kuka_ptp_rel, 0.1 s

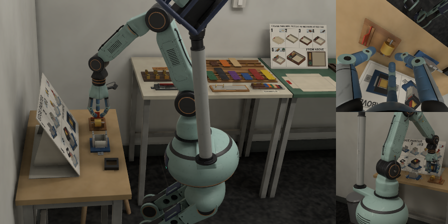R joints 10 9 120 3 41 -115, 369 -70 85, 0 0 -100, -22 97 0, 37, tips 0 -49 147, 14 8 147, -13 8 147. Torso joints 205. Base. Camera 58 1766 1070, 0 -89 -46, -100 -4 8

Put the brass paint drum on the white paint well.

PTP_REL {A1 -0.04, A2 0.72, A3 0.22, A4 0.03, A5 -0.91, A6 -0.01}
